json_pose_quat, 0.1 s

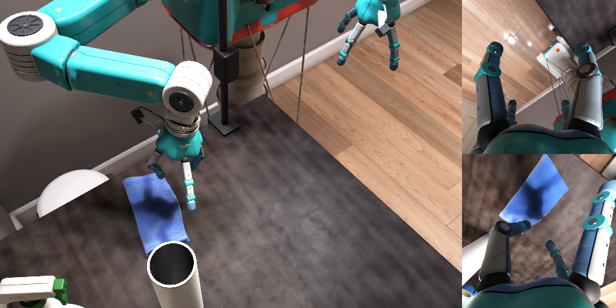R 372 -460 124, -5 -20 -98, 24 95 -21, 38, tips 0 -26 123, 95 0 110, 0 25 123, -96 0 108. L 419 -6 241, 0 0 -100, 0 -100 0, 126, tips 0 73 123, 73 0 123, 0 -73 123, -73 0 123. Camera 846 -672 853, -48 36 -80, 60 80 0
{"right": {"position": [0.372, -0.460, 0.124], "rotation": [0.011, -0.125, -0.986, 0.105], "gripper": 0.038, "thumb": [0.000, -0.026, 0.123], "index": [0.095, 0.000, 0.110], "middle": [0.000, 0.025, 0.123], "ring": [-0.096, 0.000, 0.108]}, "left": {"position": [0.419, -0.006, 0.241], "rotation": [0.000, -1.000, 0.000, 0.001], "gripper": 0.126, "thumb": [0.000, 0.073, 0.123], "index": [0.073, 0.000, 0.123], "middle": [0.000, -0.073, 0.123], "ring": [-0.073, 0.000, 0.123]}}

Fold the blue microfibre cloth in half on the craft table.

{"right": {"position": [0.372, -0.460, 0.151], "rotation": [0.012, -0.125, -0.990, 0.070], "gripper": 0.040, "thumb": [0.000, -0.027, 0.123], "index": [0.097, 0.000, 0.109], "middle": [0.000, 0.026, 0.123], "ring": [-0.097, 0.000, 0.108]}, "left": {"position": [0.419, -0.006, 0.240], "rotation": [0.000, -1.000, 0.000, 0.000]}}
